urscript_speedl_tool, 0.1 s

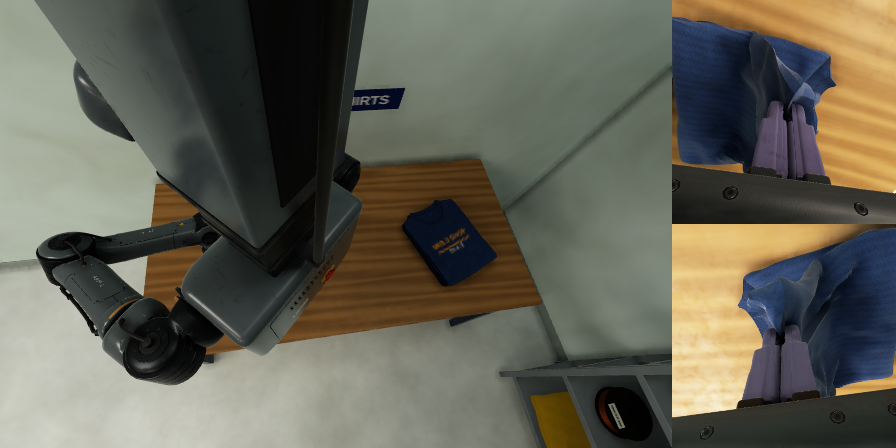R -325 1067 507, -1 100 0, 97 1 25, 5. L -268 1067 334, 0 100 0, -97 0 -25, 5. Base. Camera 1271, 7 89 44, 100 -8 0

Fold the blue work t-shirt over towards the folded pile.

speedl(in_tool([0.007, 0.050, -0.024, 0.00, 0.00, 0.00]), a=5) # right
rq_move(255) # right
speedl(in_tool([-0.006, -0.049, -0.021, 0.00, 0.00, 0.00]), a=5) # left
rq_move(237) # left
set_base([0.000, 0.000, 0.00])
